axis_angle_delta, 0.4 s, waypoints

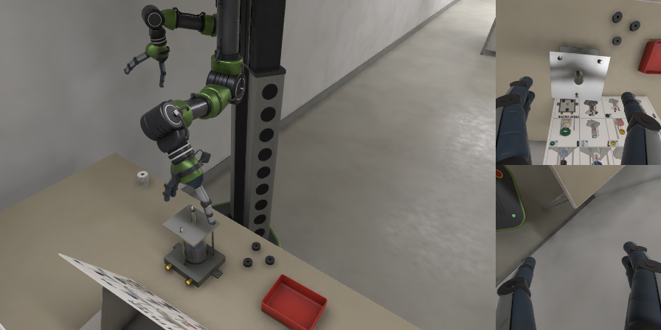R 270 -220 272, 52 0 -85, 85 0 52, 126, tips 0 -75 146, 12 74 147, -12 74 147. L 292 528 227, 0 1 -100, -50 86 1, 126, tips 0 75 145, 12 -75 147, -12 -74 146. Base. Camera 442 1222 882, -33 -73 -59, -92 38 4

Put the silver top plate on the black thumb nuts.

right position: 0.0 0.1 0.0; rotation: -0.33 0.95 0.00 0.1; index: 0.0 0.0 0.0; middle: 0.0 0.0 0.0
left position: 0.0 0.0 -6.1; rotation: -0.84 0.21 -0.50 0.1; thumb: 0.0 -0.1 0.0; index: 0.0 0.0 0.0; middle: 0.0 0.0 0.0
base: 0.0 0.0 0.0
